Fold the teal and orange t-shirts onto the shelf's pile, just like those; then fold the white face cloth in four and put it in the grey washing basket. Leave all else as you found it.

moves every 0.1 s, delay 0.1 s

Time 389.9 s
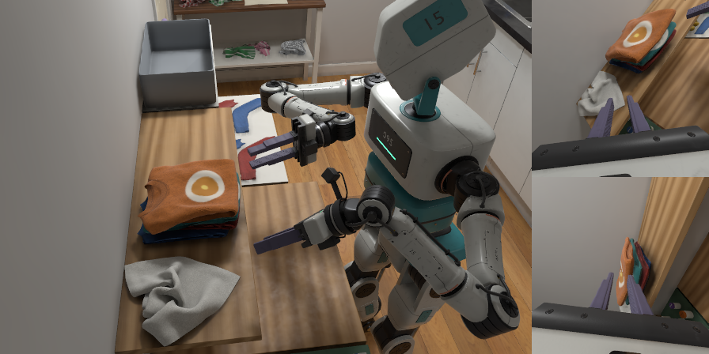C541 R491692493408509461510600500031e508699578 L497696422424563518550538578031e604696385

L488507489509495492500
L488507491509495491500
L488507492509495492500
L487507492509495492500
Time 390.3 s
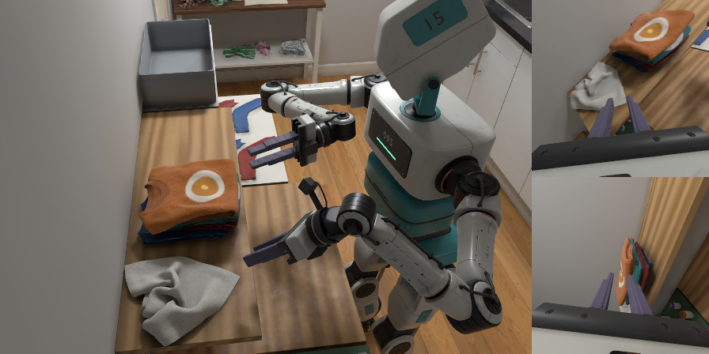C541 R491692493408509461510599500031e508699578 L492699418431569522548520586031e596696387

L487508493509495492504
L487508495509496492500
L488509497508496493500
L487516501504497496500
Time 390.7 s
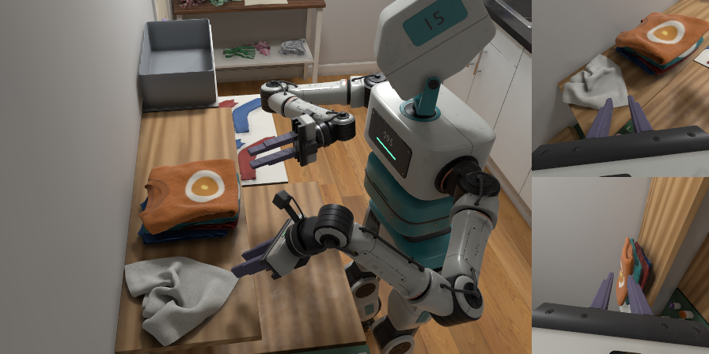C541 R491692493408509461510599500031e508699578 L486703416439574528544501590035e589695390

L487523504501499499500
L489522504
L491516503
L496509502
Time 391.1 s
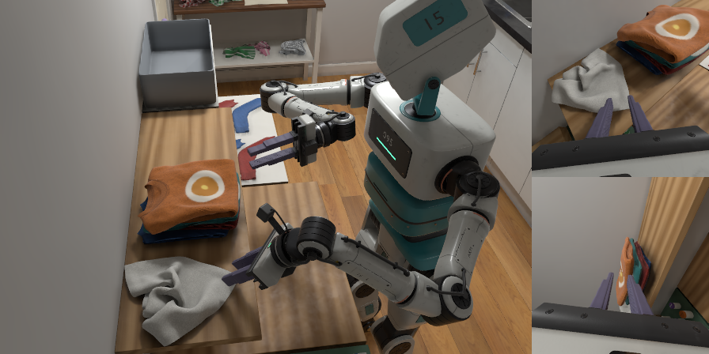C541 R491692493408509461510599500031e508699578 L481712418440575529543500590035e586699392

hold
L500500499
hold
L500501500
